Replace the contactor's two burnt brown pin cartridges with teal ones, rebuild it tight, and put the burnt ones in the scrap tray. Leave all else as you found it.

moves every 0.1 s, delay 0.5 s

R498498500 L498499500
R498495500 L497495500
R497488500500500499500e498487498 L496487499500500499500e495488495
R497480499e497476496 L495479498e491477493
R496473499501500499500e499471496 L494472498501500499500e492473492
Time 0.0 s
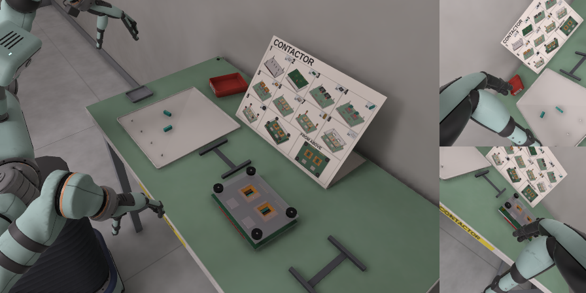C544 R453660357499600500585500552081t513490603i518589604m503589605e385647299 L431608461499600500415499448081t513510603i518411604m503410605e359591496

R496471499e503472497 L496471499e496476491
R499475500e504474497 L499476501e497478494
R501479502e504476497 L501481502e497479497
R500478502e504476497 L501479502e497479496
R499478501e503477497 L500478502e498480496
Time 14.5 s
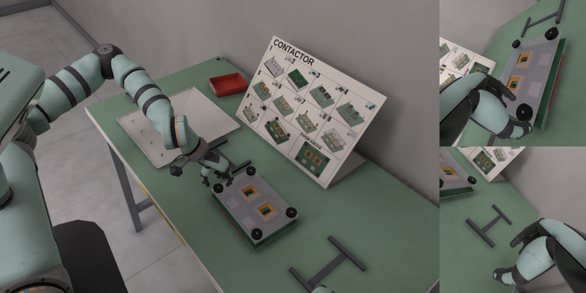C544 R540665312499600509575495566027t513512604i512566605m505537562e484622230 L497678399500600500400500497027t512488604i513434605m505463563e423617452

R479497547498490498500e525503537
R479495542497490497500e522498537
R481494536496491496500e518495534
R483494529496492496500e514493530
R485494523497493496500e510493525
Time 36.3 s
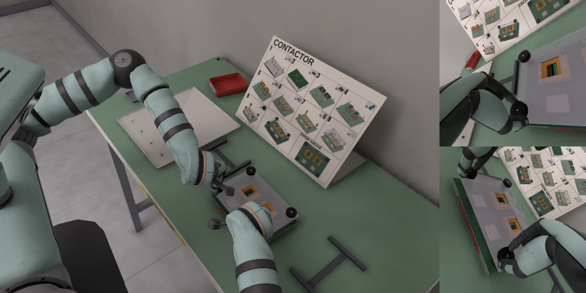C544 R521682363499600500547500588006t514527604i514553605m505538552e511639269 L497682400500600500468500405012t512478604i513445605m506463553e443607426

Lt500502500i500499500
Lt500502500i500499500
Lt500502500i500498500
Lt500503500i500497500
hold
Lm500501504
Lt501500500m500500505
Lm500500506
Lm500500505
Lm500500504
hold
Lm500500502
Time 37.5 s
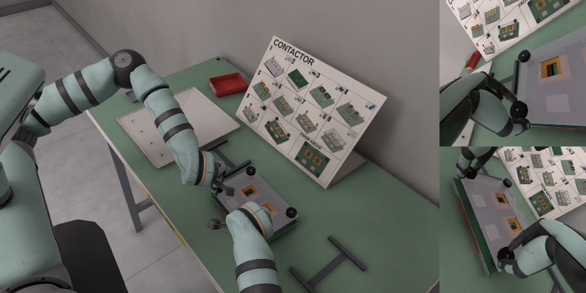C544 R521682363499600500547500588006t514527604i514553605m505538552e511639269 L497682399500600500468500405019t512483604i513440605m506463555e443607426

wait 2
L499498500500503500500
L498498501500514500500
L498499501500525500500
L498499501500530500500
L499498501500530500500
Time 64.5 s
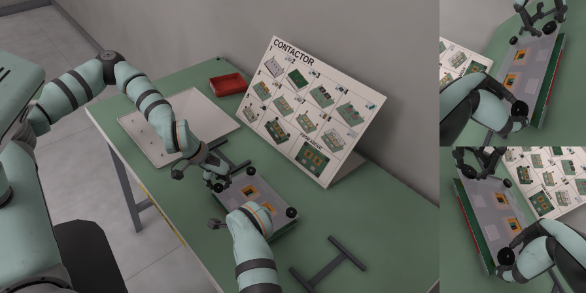C544 R521682364499600500547500588021t513516604i513563605m505536562e511639269 L497682399500600500400500498013t513479604i513444605m506462553e423622452

L498498500500485499500
L499498500500485500500
L499498500500485500500
L499498499500485500500
L499498500500485500500
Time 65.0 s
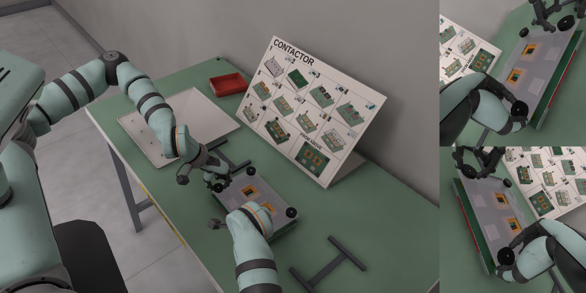C544 R521682364499600500547500588021t513516604i513563605m505536562e511639269 L497682399500600500403500476013t512479604i513445605m506462553e426621450

L499498500500485500500
L499498500501485500500
L499498500501485500500
L499498500500485500500
L499498499500485500500t503492499
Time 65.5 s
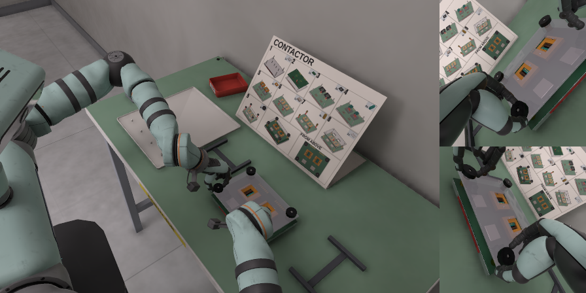C544 R521682364499600500547500588021t513516604i513563605m505536562e511639269 L497682399500600500414500449013t511479604i513445605m506462553e431619445

L499498500500485500500
L498498500500485500500
L499498500500486500500
L499498500500489500500
hold
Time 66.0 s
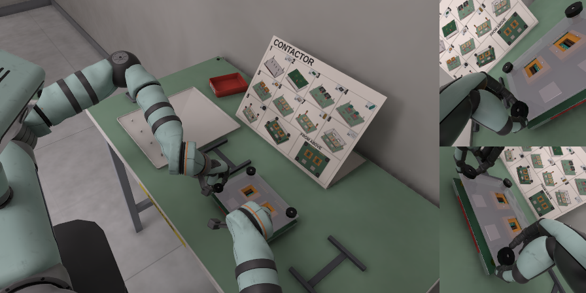C544 R521682364499600500547500588021t513516604i513563605m505536562e511639269 L497682400500600500432500427013t511479604i513445605m506462553e436615439

L499498500500499500500
hold
hold
Lt502496499i500503499
Lt500499500i500501500
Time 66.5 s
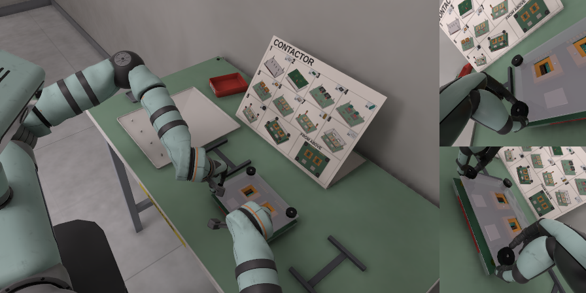C544 R521682363499600500547500588021t513516604i513563605m505536562e511639269 L497682400500600500452500412013t512479605i513444605m506462553e440611433

Lt500501500i500499500
Lt500502500i500498500
Lt500502500i500498500
L498499500t500503500i500497500
Lt501504500i500497500m500501502
Li500497500m500501505
Lt501502500i500497500m500501506
Lm500500505
Lm500500504
Lm500500503
hold
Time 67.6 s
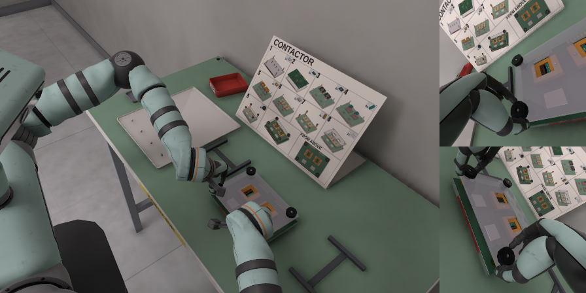C544 R521682363499600500547500588021t513516604i513563605m505536562e511639269 L497682399500600500452500412019t512483605i513440605m506463553e440611432

hold
hold
hold
hold
hold
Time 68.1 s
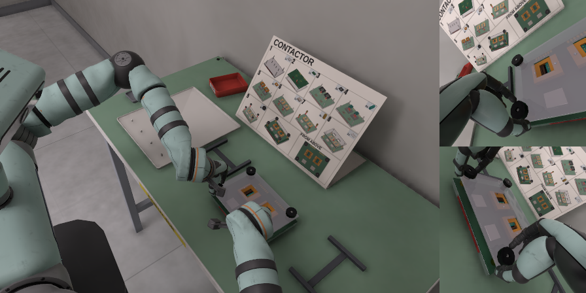C544 R521682364499600500547500588021t513516604i513563605m505536562e511639269 L497682399500600500452500412022t512485605i513437605m506464562e440611432

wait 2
L499498501500507500500
L499498501500519500500
L498499500500527500500
L498499501500530500500
L498499501500530499500
L498499500500530499500
L499499500500530500500
L499499500499530500500
L498499500499531500500
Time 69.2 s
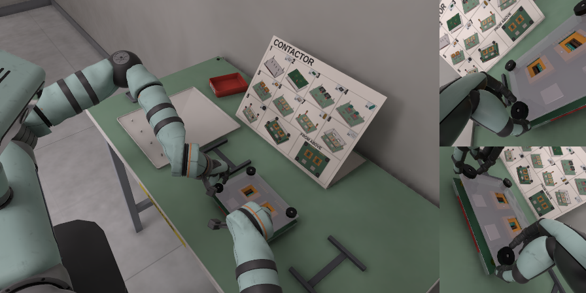C544 R521682363499600500547500588021t513516604i513563605m505536562e511639269 L497682399500600500432500427022t512485605i513437605m506464562e437615438

L499498500500531500500
L499498500500530500500
L499499499499530500500
L499499499499530500500
L499498500499530500500
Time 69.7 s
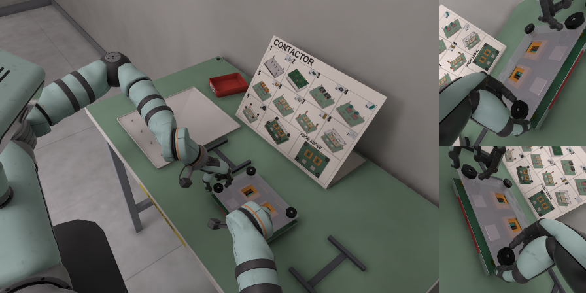C544 R521682364499600500547500588021t513516604i513563605m505536562e511639269 L497682399500600501402500482022t512485605i513437605m506464562e424623452

L499498500500530500500
L499499500500530499500
L499499500500530499500
L499499500500530500500
L499498499500524500500
